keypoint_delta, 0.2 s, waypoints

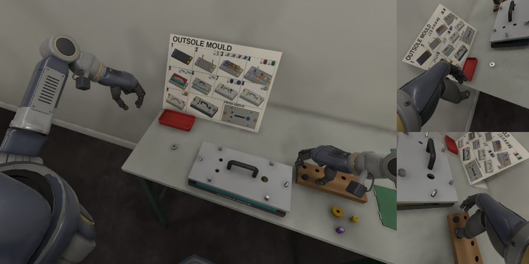R 347 551 292, -3 100 4, -54 -5 84, 53, tips 15 15 125, 24 84 126, 6 82 125, -10 40 66, -21 39 60. L -222 442 485, 0 100 0, -91 0 -42, 24, tips 15 -27 125, 23 -66 125, 7 -66 125, -10 -40 66, -21 -39 59. Base. Camera 605, 0 77 64, 100 0 0

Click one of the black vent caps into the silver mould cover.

R499507500491498515510500485t500509500i500488500m500488500r500499500l500500500 L500500500496500498504500502t500501500m500500500r500500500l500500499 B500500500
